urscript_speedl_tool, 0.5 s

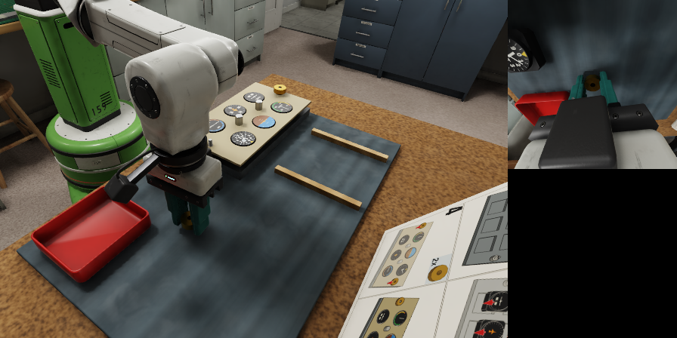R -84 388 320, 0 100 0, 88 0 -48, 29. Camera 421, 2 66 75, 100 -4 0

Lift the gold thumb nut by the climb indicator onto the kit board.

speedl(in_tool([-0.001, 0.001, 0.009, 0.00, 0.00, 0.00]), a=5)
rq_move(255)
